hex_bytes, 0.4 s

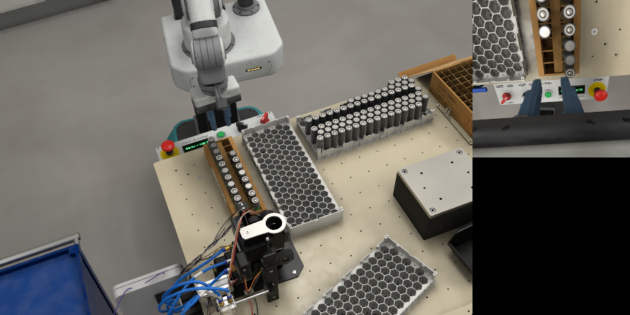R -137 1029 1000, 1 100 0, -94 1 -34, 26. Camera 1144, -7 76 65, 100 9 0

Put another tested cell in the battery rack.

805957998800800800C32
